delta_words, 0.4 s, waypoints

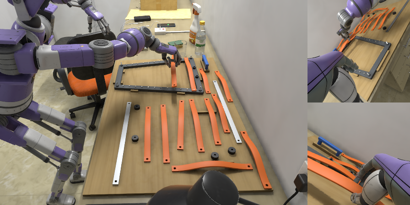R 84 597 1106, 24 97 -1, 97 -24 -4, 19, tips 15 29 124, 24 63 125, 7 63 125, -10 36 62. L -338 494 1326, 0 100 0, -87 0 50, 96, tips 15 12 123, 21 -106 124, 4 -106 125, -13 -107 122. Base. Camera 1479, -2 61 79, 100 3 0

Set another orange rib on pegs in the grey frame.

R left 1 up 1 away 1 tipaway 0 close 14t501512497i499494498m500494498r500500500 L left 1 B570495540
